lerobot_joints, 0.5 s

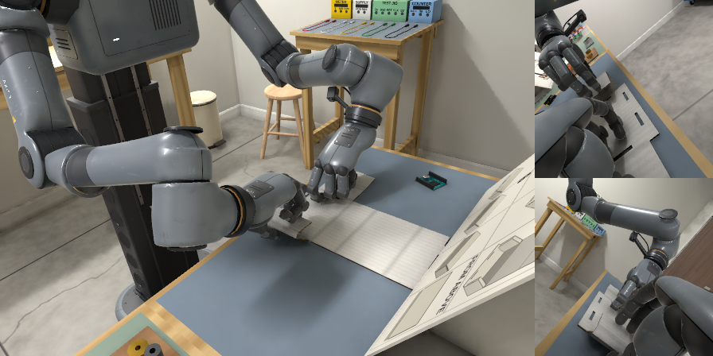R joints 23 14 -1 87 78 -92 -71, 549 -96 36, -1 44 -90, -1 90 44, 32, tips 17 22 123, 26 71 125, 6 71 124, -13 40 67. L joints 28 17 -24 90 58 -86 -54, 550 52 3, 0 1 -100, 0 100 1, 26, tips 18 -17 107, 27 -76 109, 6 -44 75, -13 -40 67. Torso joints 690. Base. Camera 884 -459 418, -60 61 -52, 74 66 -8
{"right_j1.pos": 22.9, "right_j2.pos": 14.4, "right_j3.pos": -1.4, "right_j4.pos": 86.6, "right_j5.pos": 78.4, "right_j6.pos": -92.3, "right_j7.pos": -70.7, "right_grip.pos": 34, "right_thumb_x.pos": 16.8, "right_thumb_y.pos": 22.2, "right_thumb_z.pos": 123.2, "right_index_x.pos": 25.7, "right_index_y.pos": 70.9, "right_index_z.pos": 125.1, "right_middle_x.pos": 5.6, "right_middle_y.pos": 70.9, "right_middle_z.pos": 124.4, "right_ring_x.pos": -13.1, "right_ring_y.pos": 40.3, "right_ring_z.pos": 66.6, "left_j1.pos": 28.5, "left_j2.pos": 16.8, "left_j3.pos": -23.6, "left_j4.pos": 89.6, "left_j5.pos": 58.2, "left_j6.pos": -86.0, "left_j7.pos": -53.9, "left_grip.pos": 28, "left_thumb_x.pos": 17.7, "left_thumb_y.pos": -16.8, "left_thumb_z.pos": 107.2, "left_index_x.pos": 26.6, "left_index_y.pos": -75.7, "left_index_z.pos": 108.9, "left_middle_x.pos": 5.6, "left_middle_y.pos": -43.9, "left_middle_z.pos": 75.1, "left_ring_x.pos": -13.1, "left_ring_y.pos": -40.3, "left_ring_z.pos": 66.6, "t1.pos": 689.8, "forward.pos": 0.0, "left.pos": 0.0, "turn_left.pos": 0.0}

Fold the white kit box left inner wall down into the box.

{"right_j1.pos": 26.9, "right_j2.pos": 17.1, "right_j3.pos": -14.5, "right_j4.pos": 92.6, "right_j5.pos": 62.1, "right_j6.pos": -93.0, "right_j7.pos": -57.8, "right_grip.pos": 33, "right_thumb_x.pos": 16.8, "right_thumb_y.pos": 22.0, "right_thumb_z.pos": 124.3, "right_index_x.pos": 25.7, "right_index_y.pos": 70.8, "right_index_z.pos": 125.1, "right_middle_x.pos": 5.6, "right_middle_y.pos": 71.1, "right_middle_z.pos": 124.7, "right_ring_x.pos": -13.3, "right_ring_y.pos": 40.2, "right_ring_z.pos": 66.0, "left_j1.pos": 28.5, "left_j2.pos": 16.8, "left_j3.pos": -24.0, "left_j4.pos": 88.9, "left_j5.pos": 57.7, "left_j6.pos": -85.7, "left_j7.pos": -54.1, "left_grip.pos": 30, "left_thumb_x.pos": 17.4, "left_thumb_y.pos": -16.4, "left_thumb_z.pos": 107.0, "left_index_x.pos": 26.6, "left_index_y.pos": -80.1, "left_index_z.pos": 111.0, "left_middle_x.pos": 5.6, "left_middle_y.pos": -43.4, "left_middle_z.pos": 75.0, "left_ring_x.pos": -13.1, "left_ring_y.pos": -39.9, "left_ring_z.pos": 66.6, "t1.pos": 689.4, "forward.pos": 0.0, "left.pos": 0.0, "turn_left.pos": 0.0}
